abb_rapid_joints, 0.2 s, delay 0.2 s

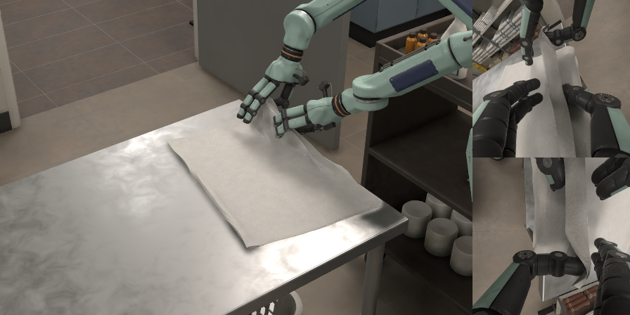R joints 37 50 21 79 -32 45 -70, 708 -412 19, 27 27 -92, 66 65 38, 35, tips 0 33 128, 15 91 178, -15 91 178. L joints -80 90 -50 85 -33 -6 145, 645 -315 43, 74 -25 -62, -62 -62 -48, 36, tips 0 30 177, 15 -29 178, -15 -27 178. Torso joints 585. Camera 483 1478 1191, 14 -81 -57, -99 -17 0
T_ROB_R: MoveAbsJ [36.8,49.7,21.0,79.4,-31.8,44.7,-69.7], vmax, fine, tool0;
T_ROB_R: g_MoveTo 35.2;
T_ROB_R: Set_thumb [0.0,33.0,128.1];
T_ROB_R: Set_index [15.2,90.8,178.1];
T_ROB_R: Set_middle [-15.2,90.7,177.9];
T_ROB_L: MoveAbsJ [-79.5,90.5,-50.4,84.9,-33.4,-6.2,144.9], vmax, fine, tool0;
T_ROB_L: g_MoveTo 35.8;
T_ROB_L: Set_thumb [0.0,29.8,176.6];
T_ROB_L: Set_index [15.2,-29.4,178.0];
T_ROB_L: Set_middle [-15.2,-27.4,178.5];
Set_torso [584.7];

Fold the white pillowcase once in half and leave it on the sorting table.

T_ROB_R: MoveAbsJ [36.8,49.7,21.0,79.3,-31.8,44.8,-69.8], vmax, fine, tool0;
T_ROB_R: g_MoveTo 35.6;
T_ROB_R: Set_thumb [0.0,32.5,127.5];
T_ROB_R: Set_index [15.2,90.4,178.1];
T_ROB_R: Set_middle [-15.2,89.6,178.1];
T_ROB_L: MoveAbsJ [-79.7,90.5,-50.3,84.9,-33.3,-6.0,144.8], vmax, fine, tool0;
T_ROB_L: g_MoveTo 20.4;
T_ROB_L: Set_thumb [0.0,21.8,176.6];
T_ROB_L: Set_index [15.2,-21.5,178.0];
T_ROB_L: Set_middle [-15.2,-18.0,178.5];
